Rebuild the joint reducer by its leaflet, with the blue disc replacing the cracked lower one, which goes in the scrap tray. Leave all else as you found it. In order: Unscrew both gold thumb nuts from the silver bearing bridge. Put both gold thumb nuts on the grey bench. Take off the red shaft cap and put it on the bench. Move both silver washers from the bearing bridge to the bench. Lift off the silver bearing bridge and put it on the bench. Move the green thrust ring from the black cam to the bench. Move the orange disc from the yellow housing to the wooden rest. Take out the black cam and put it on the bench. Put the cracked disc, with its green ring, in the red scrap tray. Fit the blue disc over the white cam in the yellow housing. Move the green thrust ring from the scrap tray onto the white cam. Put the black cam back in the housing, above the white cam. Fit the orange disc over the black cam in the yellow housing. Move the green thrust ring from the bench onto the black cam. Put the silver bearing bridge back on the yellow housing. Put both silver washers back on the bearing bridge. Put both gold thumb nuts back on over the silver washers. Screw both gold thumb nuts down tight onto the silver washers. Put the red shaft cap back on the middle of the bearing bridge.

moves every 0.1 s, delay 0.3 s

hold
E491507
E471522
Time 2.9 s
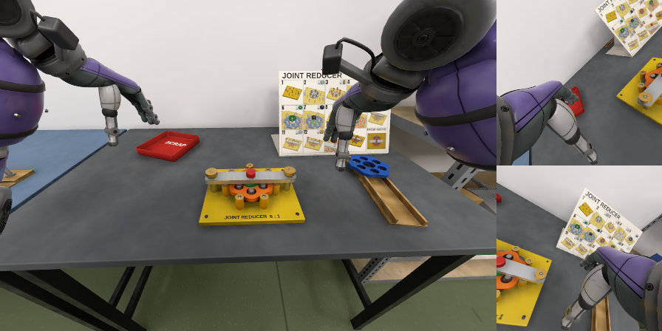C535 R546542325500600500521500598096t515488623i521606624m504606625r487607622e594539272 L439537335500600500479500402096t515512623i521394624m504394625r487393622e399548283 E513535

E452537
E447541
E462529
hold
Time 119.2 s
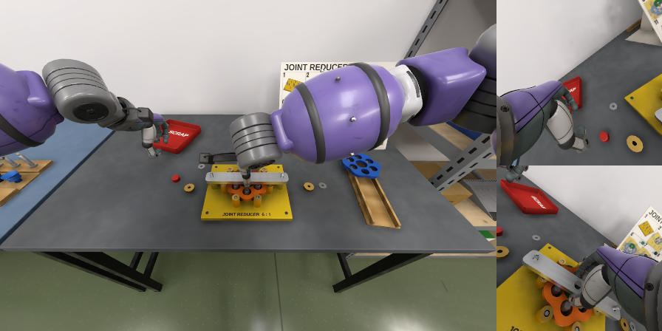C545 R501587326500600500500500600032t515522624i524569626m506570625r490540567e573514296 L441574339500600500501500400020t516478607i517428608m506456574r490459566e388522261 E500545

R499501499t502523493i498488496m500490496r500500497
Rt503531490i498484495m500486495r500500497
Rt503529490m499486495r500500497
R500500500t503529490i498483495m499485495r500500497
Rr500500497
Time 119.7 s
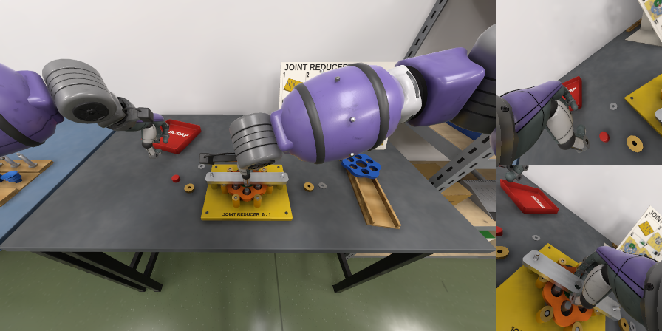C545 R501587326500600500500500600028t515525624i523568625m507568625r490540564e572514296 L441574339500600500501500400020t516478607i517428608m506456574r490459566e387522261 E500545

Rr500500497
hold
Rr500501497
R500499500
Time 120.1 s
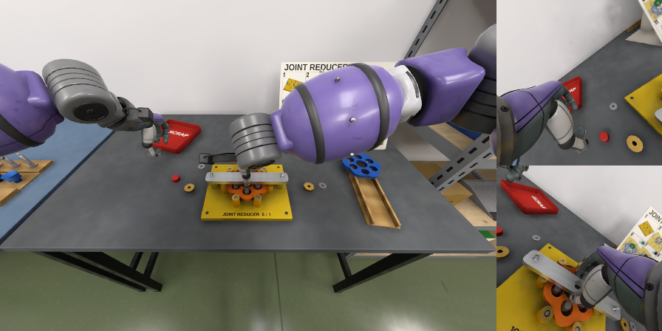C545 R501587326500600500500500600028t515525624i523568625m506568625r490540560e573514296 L441574339500600500501500400020t516478607i517428608m506456574r490459566e388522261 E500545

R500498500e501495499
R500496500r500501498
R500495499
R500494499
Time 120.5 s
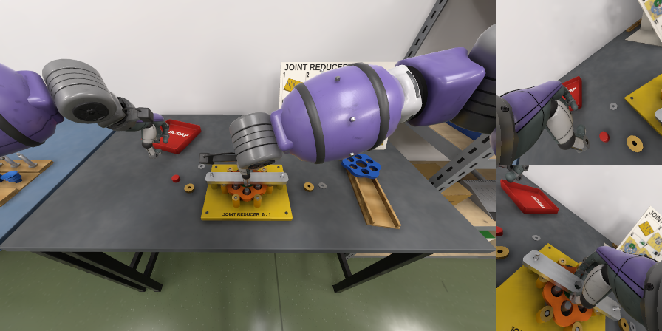C545 R501587325500600500500500600028t515525624i523568625m506568625r490541557e572513296 L441574339500600500501500400020t516478607i517428608m506456574r490459566e388522261 E500545

R500492499r500501499
R500488499
R499484498
R500482498
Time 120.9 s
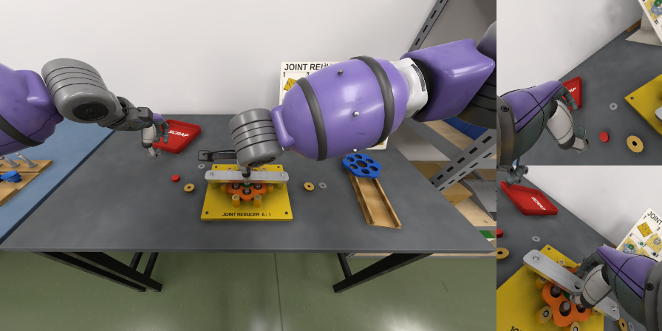C545 R501584325500600500500500600028t515525624i523568625m506568625r490542556e573512296 L441574339500600500501500400020t516478607i517428608m506456574r490459566e388522261 E500545

R500482499
R500483499
R501488500e501492497
R501493500e500494498
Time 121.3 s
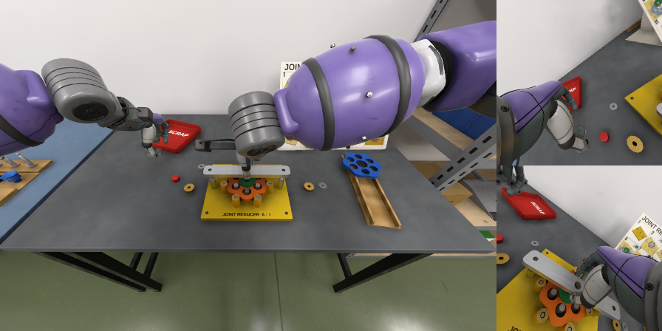C545 R501578325500600500500500600028t515525624i523568625m506568625r490543555e574508294 L441574339500600500501500400020t516478607i517428608m506456574r490459566e388522261 E500545

Re499497499
hold
hold
hold
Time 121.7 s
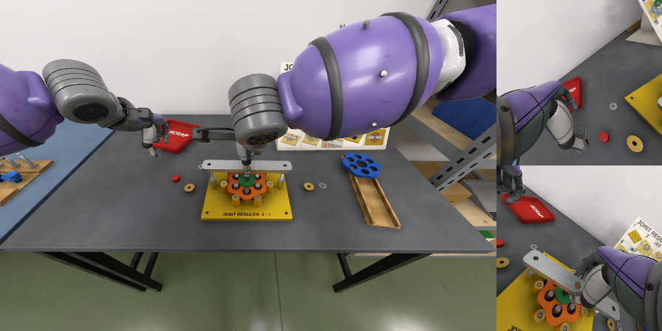C545 R501575325500600500500500600028t515525624i523568625m506568625r490543555e574506294 L441575339500600500501500400020t516478607i517428608m506456574r490459566e388522261 E500545

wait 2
R499500506
R498500513
R496499525
R494499536e492504504
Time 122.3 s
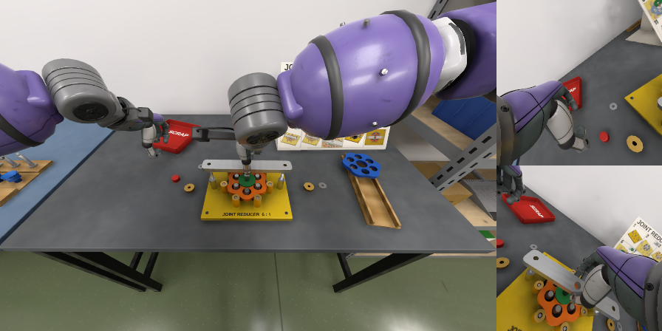C545 R501575326500600500500500600028t515525624i523568625m506568625r490543555e574507294 L441574339500600500501500400020t516478607i517428608m506456574r490459566e388522261 E500545

R492499545e485505506
R491501549e482508507
R490505551e477514509
R491511550501499501500e477518509
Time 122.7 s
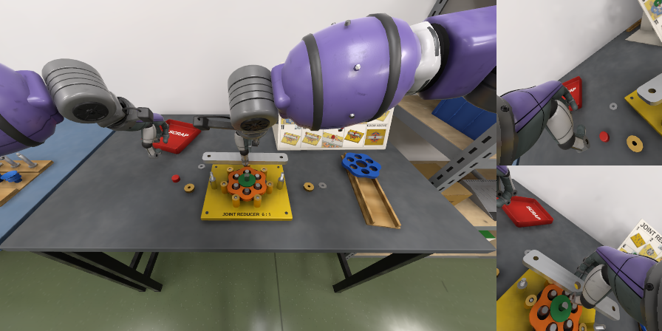C545 R499575337500600500500500600028t515525624i523568625m506568625r490543555e570509296 L441574339500600500501500400020t516478607i517428608m506456574r490459566e388522261 E500545

R492520543e476521509
R494528534e478523507
R496535523501500500500e482526506
R497535515e486524504
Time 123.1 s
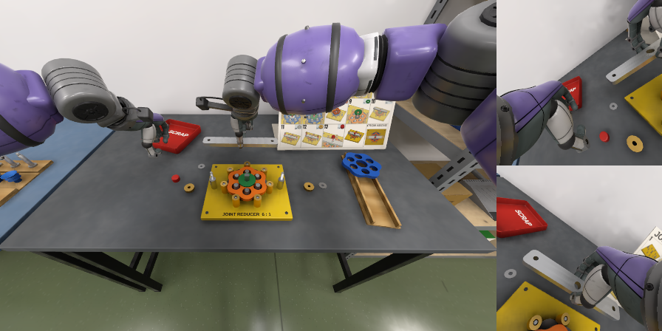C545 R494578358500600499499501600028t515525624i523568625m506568625r490543555e560516299 L441574339500600500501500400020t516478607i517428608m506456574r490459566e388522261 E500545

R499531508e492520502
R499523503e496515501
R500517500e497509501
R500512500
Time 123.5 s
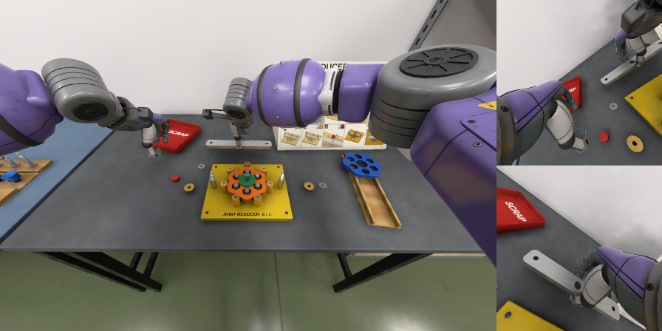C545 R493593367500600499499501600028t515525624i523568625m506568625r490543555e553526301 L441574339500600500501500400020t516478607i517428608m506456574r490459566e388522261 E500545

R501506501
R501503500
hold
hold
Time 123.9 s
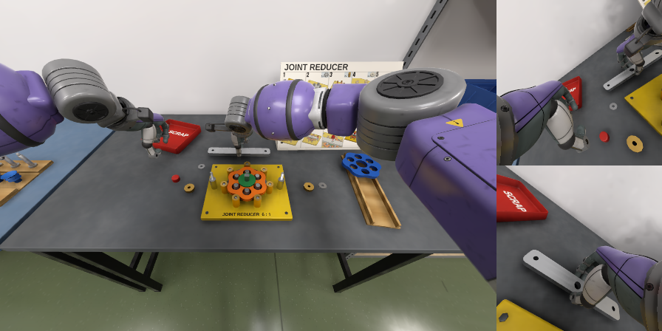C545 R493600368500600500499500600028t515525624i523568625m506568625r490543555e553529301 L441574339500600500501500400020t516478607i517428608m506456574r490459566e388522261 E500545

R500500500t502522493i499488496m499488495
Rt501508498i500496499m500496498
Rt500499500i500501500m500501500
Rt500499500i500502500m500502500
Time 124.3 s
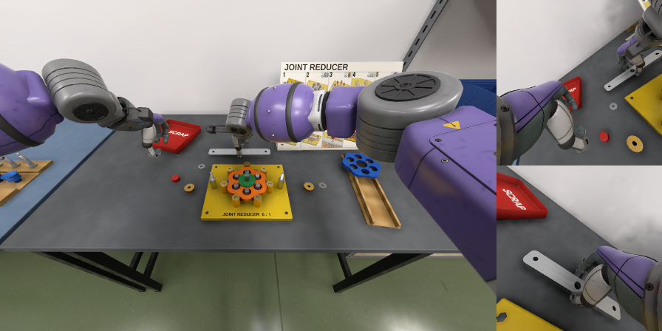C545 R493600368500600500499500600028t515525624i523568625m506568625r490543555e553529301 L441574339500600500501500400020t516478607i517428608m506456574r490459566e388522261 E500545

Rt500499500i500502500m500502500
Rt500499500i500502500m500502500
Rt500495500i500505500m500505500r500499502
Rt500490500i500510500m500510500r500499505
Rt500492500r500497506
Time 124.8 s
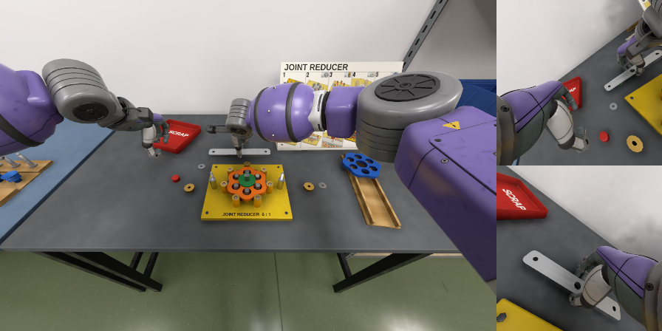C545 R493600368500600500499500600034t515522624i524571625m506571625r490543555e553529301 L441574339500600500501500400020t516478607i517428608m506456574r490459566e388522261 E500545

Ri500505500m500505500r500498506
Rr500499506
hold
hold
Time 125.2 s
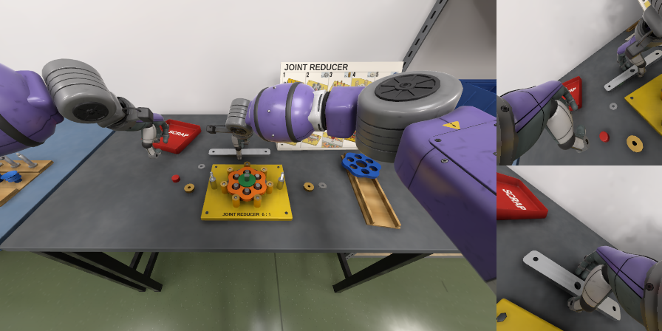C545 R493600368500600500499500600052t515514624i524580625m506580625r490540561e553529301 L441574339500600500501500400020t516478607i517428608m506456574r490459566e388522261 E500545

hold
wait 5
R500498500
R500496500
R501494500
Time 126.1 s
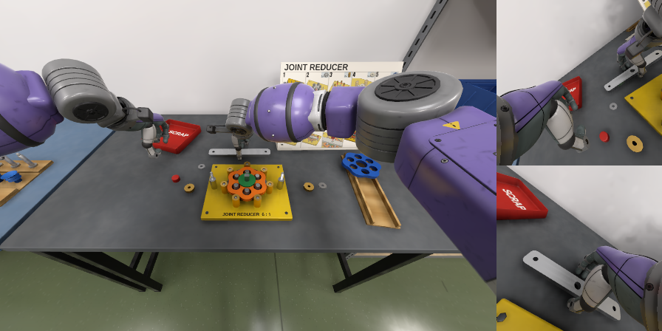C545 R493600368500600500499500600052t515513624i524580625m506580625r490540566e553529301 L441574339500600500501500400020t516478607i517428608m506456574r490459566e388522261 E500545

R501492500
R501483500
R501476500
R500476500
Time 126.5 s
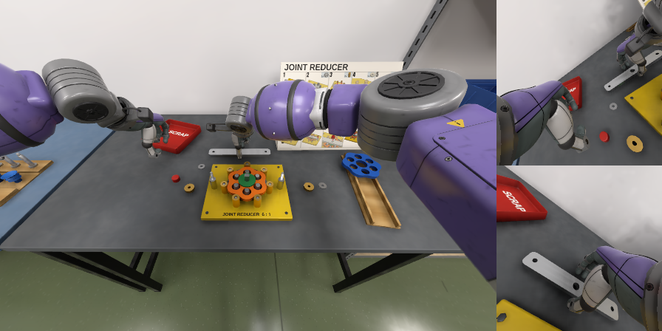C545 R493598368499600500499500600052t515513624i524580625m506580625r490540566e553528301 L441574339500600500501500400020t516478607i517428608m506456574r490459566e388522261 E500545

R500481500
R500490500
hold
hold
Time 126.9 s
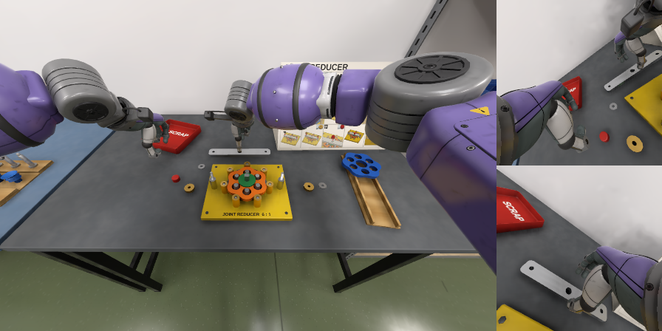C545 R493588368500600500499500600052t515513624i524580625m506580625r490540566e555523301 L441574339500600500501500400020t516478607i517428608m506456574r490459566e388522261 E500545

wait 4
R505499497 L506500498500502500500t499506500i499494499
R513497493e515493498 L515501496500504500500t499510504i499490504
R526494488e527488496 L528502494500507500500t499509504
R536493484e539486492 L539502492500510500500e511495516
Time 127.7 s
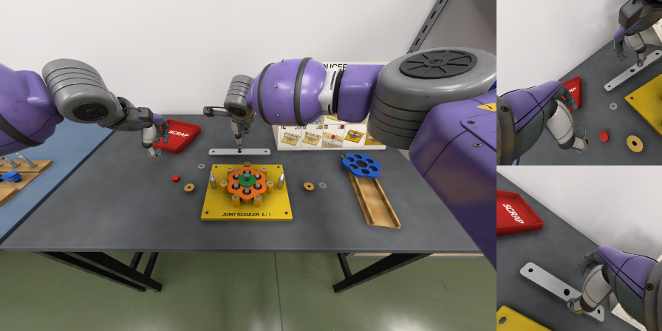C545 R494588367500600500499500600052t515513624i524580625m506580625r490540566e556523301 L442574338500600500500500400022t516479607i516427608m506456574r490459566e388522261 E500545

R545492480e547488487 L548503489500512500500e515494520
R551489478e552488482 L555502486500514500500e519495524
R553492478e551491478 L556503485500514500500e522498526
R553491479e549492474 L556501486500514499500e524496527
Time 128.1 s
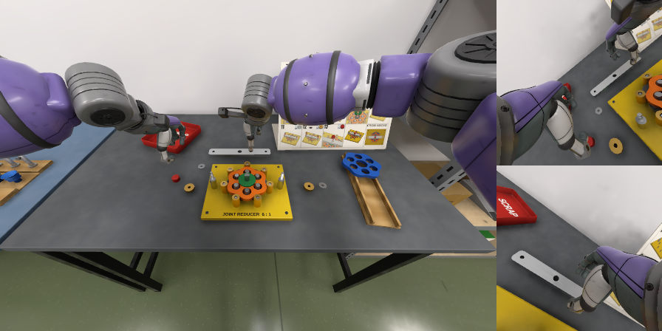C545 R508584361499600501499499600052t515513624i524580625m506580625r490540566e572517297 L458575335500600500486500401035t515487611i516419612m506456574r490459566e392521268 E500545

R550491478 L555501486500514499500e527495525
R549491477 L555501486500514500500e531497526
R549490477 L548502489500513500500e529500523
R551489477 L540504492499511499500e525501518
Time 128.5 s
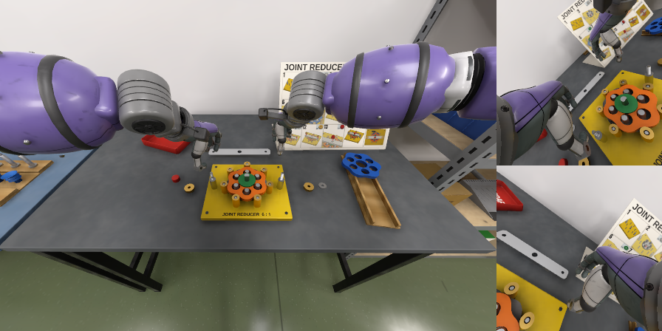C545 R531580352499600501499499600052t515513624i524580625m506580625r490540566e594514287 L482576329500600500465500406035t515488611i516419612m506456574r490459566e403519279 E500545

R545491478 L526505496500507499500e517501512
R536494481 L513505498
R526495487 L505503499
R516496493
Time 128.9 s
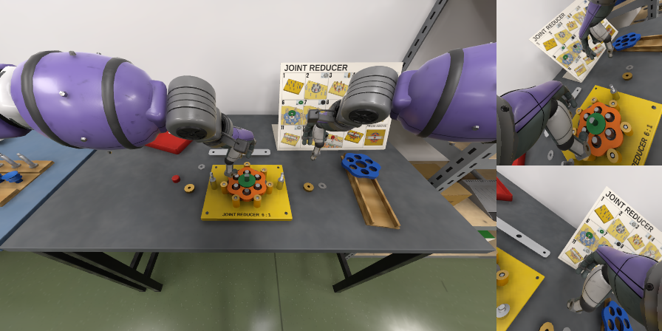C545 R551577343499600501499499600052t515513624i524580625m506580625r490540566e610514271 L499578326500600500451500413035t515488611i516419612m506456574r490459566e414519287 E500545

R507498497
hold
hold
hold
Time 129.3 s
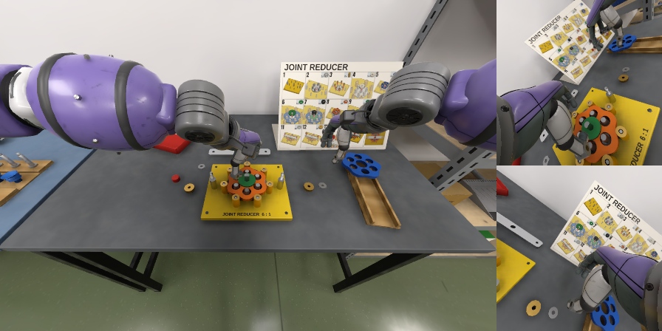C545 R559574339499600500499500600052t515513624i524580625m506580625r490540566e616516264 L501578326500600500451500413035t515488611i516419612m506456574r490459566e415519288 E500545

hold
L500508501
L500517501
L500524500
L500525500
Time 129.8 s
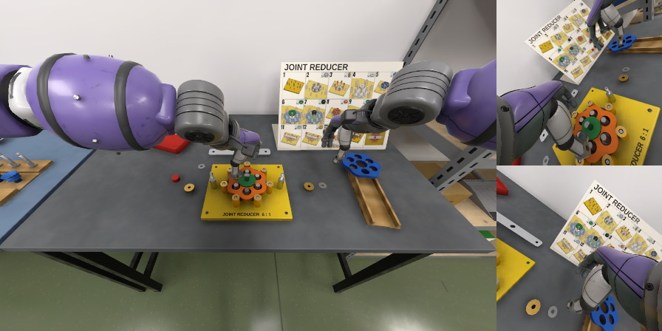C545 R559574339500600500499500600052t515513624i524580625m506580625r490540566e616516264 L501580326500600500451500413035t515488611i516419612m506456574r490459566e415520288 E500545

L499521500
L500516500
L500510501
L500506501
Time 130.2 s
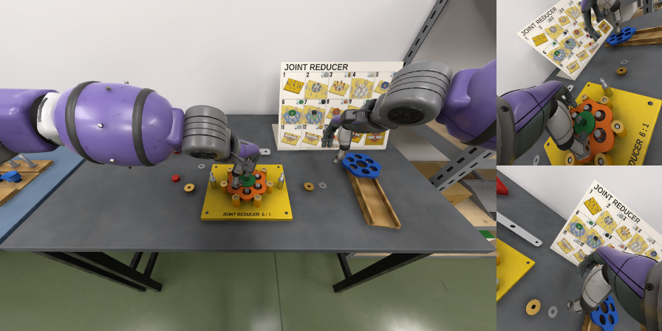C545 R559574339500600500499500600052t515513624i524580625m506580625r490540566e616516264 L501589326500600500451500413035t515488611i516419612m506456574r490459566e415526289 E500545

hold
Li499500500
hold
hold
L499504500t501495496i501505496
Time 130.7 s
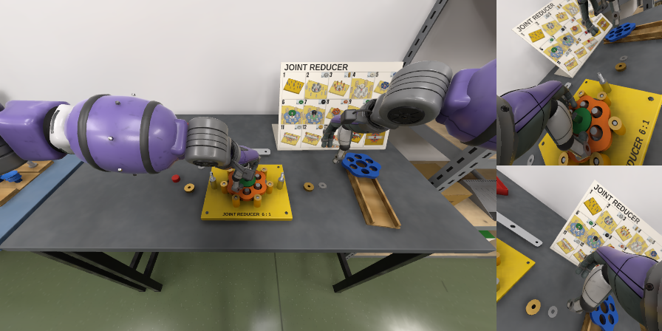C545 R559574339500600500499500600052t515513624i524580625m506580625r490540566e616516264 L501592326500600500451501413035t515488610i515419612m506456574r490459566e415528289 E500545

L499506500
hold
Li501503499
Lt500501501i501505500
Lt500498500i500501500
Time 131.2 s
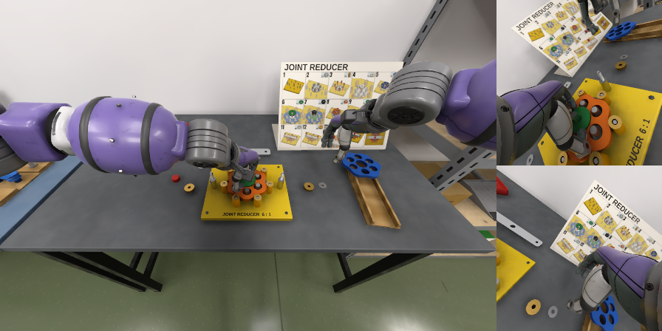C545 R559574339500600500499500600052t515513624i524580625m506580625r490540566e616516264 L500593326500600500451501413029t516484607i516424608m506456573r490459566e415529289 E500545

Lt500496499i500503499m500500499r500500499
Lt500494499i500503499m500500497r500500497
L501501499t500493499i501505499
L501500500t500494499m500500497r500500497e502495501
L501498500m500500497r500500497e503494501
L501496500m500500497e500496500
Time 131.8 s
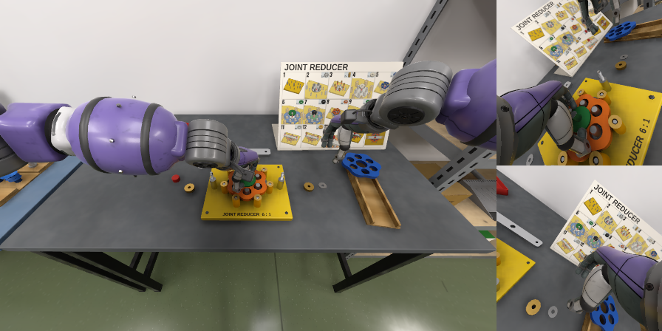C545 R559574339500600500499500600052t515513624i524580625m506580625r490540566e616516264 L500593326500600500451500413027t516483607i516425607m506456572r490459564e415529289 E500545

L501494500m500500497r500500497
L500491500m500500497
L500483501m500500497r500499497
L501477502
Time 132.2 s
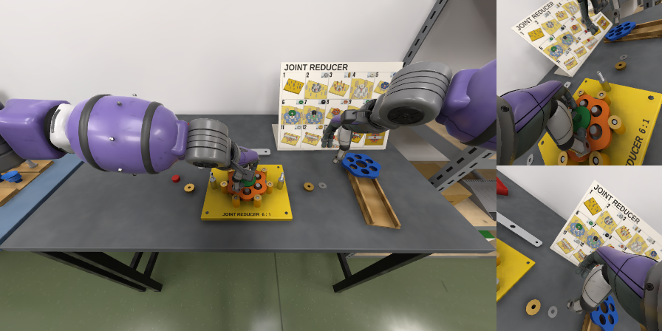C545 R559575339500600500499500600052t515513624i524580625m506580625r490540566e616516264 L501592326500600500451500413027t516483607i517425608m506456568r490459561e416527289 E500545

L501477501m500499497r500499498
L500482500
L499489501r500499499
hold
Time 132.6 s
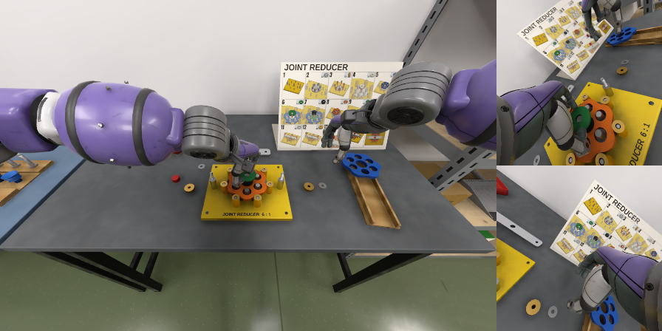C545 R559575339500600500499500600052t515513624i524580625m506580625r490540566e616516264 L501585327500600500451501413027t516483607i517425608m506456565r490458557e415523289 E500545

L500500500
hold
hold
hold
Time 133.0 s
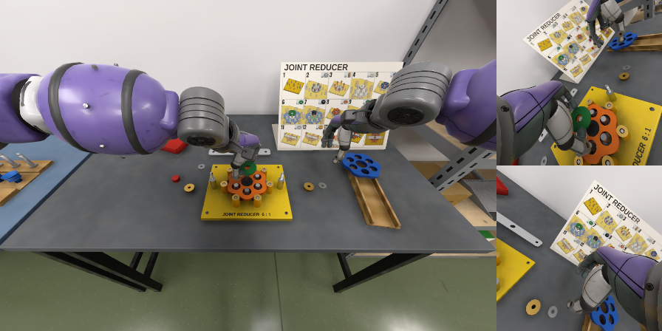C545 R559575339500600500499500600052t515513624i524580625m506580625r490540566e616516264 L501581327500600500451500413028t516483607i517424608m506455563r490457556e415522288 E500545

hold
L496499503
L490497506
L479495512e487495491
L468496519
L458498525499501500500
R500500500 L450502530
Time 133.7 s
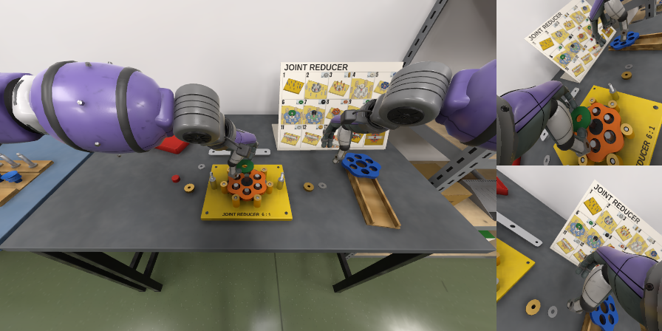C545 R559575339500600500499500600052t515513624i524580625m506580625r490540566e616516264 L494579330500600500451500413028t516483607i517424608m506455563r490457556e412521286 E500545

L449507531500500500500
L451511529e484506486
L453514528
L455517528
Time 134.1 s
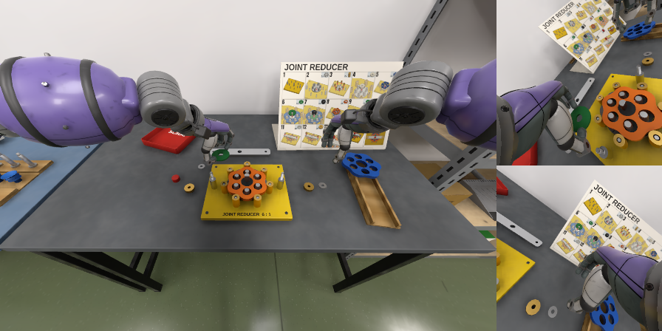C545 R559574339500600500499500600052t515513624i524580625m506580625r490540566e616516264 L476580341500600499450500413028t516483607i517424608m506455563r490457556e401523278 E500545

L455520528
L457520526
L463523521
L472525516
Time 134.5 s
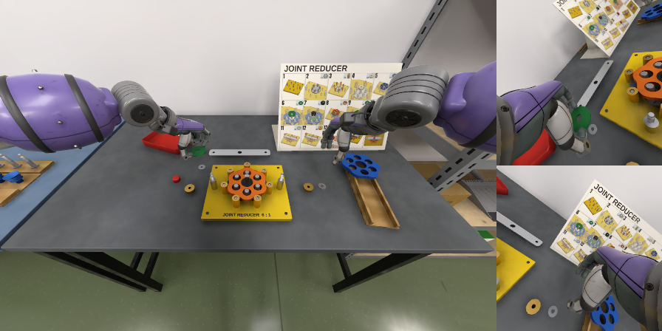C545 R559576339500600500499500600052t515513624i524580625m506580625r490540566e616516264 L456588353500600499450500413028t516483607i517424608m506455563r490457556e398528275 E500545

L484527511e503510503
L494526505
L498519502
L500512500
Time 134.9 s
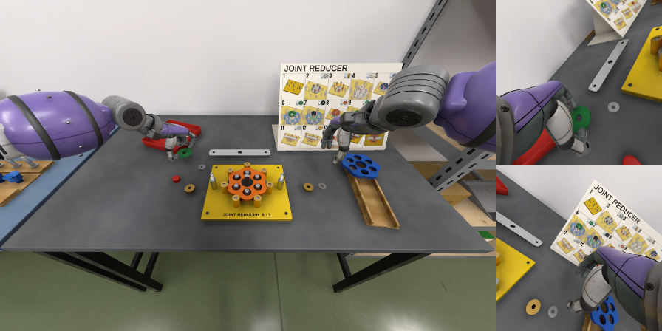C545 R559575339500600500499500600052t515513624i524580625m506580625r490540566e616516264 L444599360500600499450500413028t516483607i517424608m506455563r490457556e398533275 E500545

L500508499
L500504499
hold
L500502500
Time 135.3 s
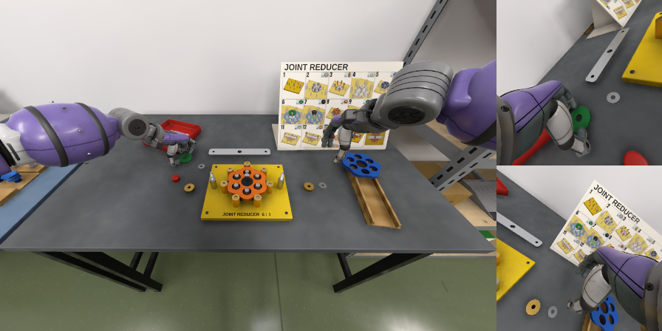C545 R559574339500600500499500600052t515513624i524580625m506580625r490540566e616516264 L443604360500600500450500413028t516483607i517424608m506455563r490457556e399535276 E500545

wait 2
L500501500t500497499i500503499
L499500500t499500500i500501500
L499499500t500501500i500499500
L500498500t500502500i500498500
L500498500t500503501i500497500
L500498500t499505504i499495504m500501504r500501504
L500498500m500502507r500501505
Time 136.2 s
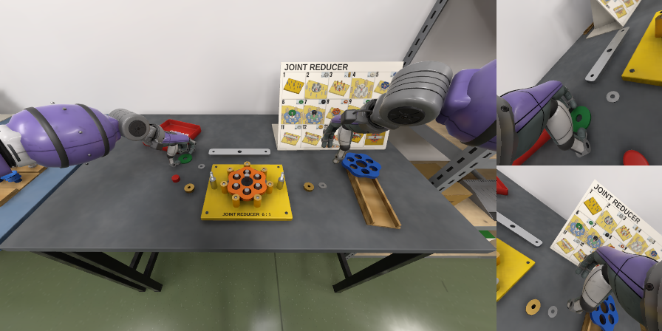C545 R559575339500600500499500600052t515513624i524580625m506580625r490540566e616516264 L443604360500600500450500413029t516483607i516424608m506455563r490457556e399535276 E500545

L500497500t499502502m500501508r500501505
L500495500m500500506r500501505
L501492500m500500505r500501505
L501485500
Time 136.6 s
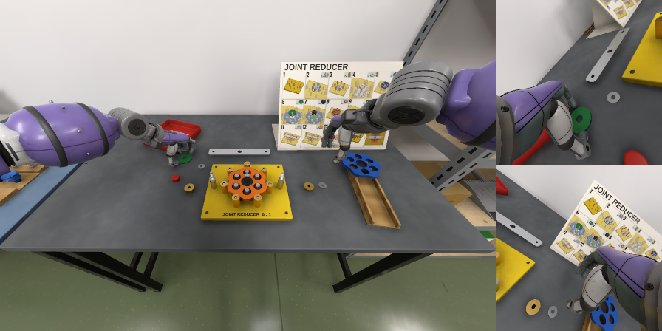C545 R559575339500600500499500600052t515513624i524580625m506580625r490540566e616516264 L443603360500600500450500413036t515488611i515419611m506457568r490458560e399535276 E500545

L501478500
L501478499
L500483500
L500491500
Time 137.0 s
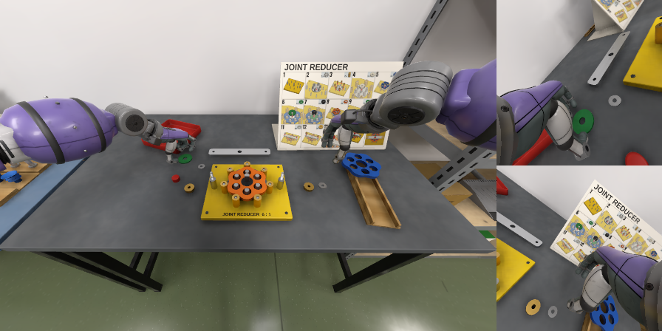C545 R559575339500600500499500600052t515513624i524580625m506580625r490540566e616516264 L443598360500600500450500413035t515488611i515418612m506457574r490459566e398533275 E500545

hold
hold
hold
hold
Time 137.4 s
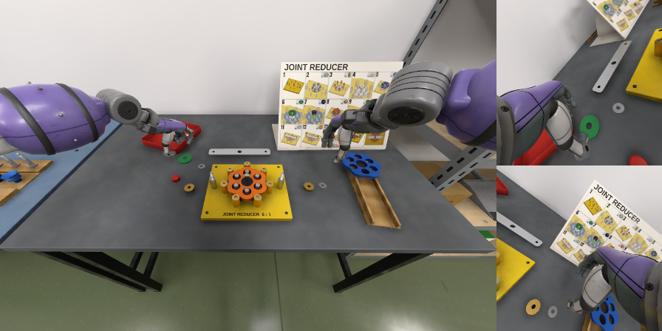C545 R559575339500600500499500600052t515513624i524580625m506580625r490540566e616516264 L443592360500600500450500413035t515488611i515418612m506457574r490459566e397531275 E500545

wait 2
Rt502494501i499505500m498504501r500498500
Rt503498501
Rt502498501m499504501
Rt501498501i499505500m500504501r500498499
Rm500504501
Rt500496500i500504499m500505500
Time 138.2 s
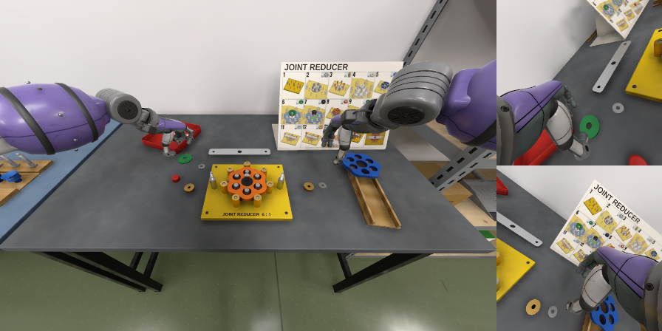C545 R559575339500600500499500600059t517510625i523584625m505584626r490538566e616516264 L443592360500600500450500413035t515488611i515418612m506457574r490459566e397531275 E500545

Rt499495500i500504500m500505500r500498499
Rt499495500i500504500m500505500
Rt499496500i500504500m500505500
Rt499495500i500504500m500505500r500499499
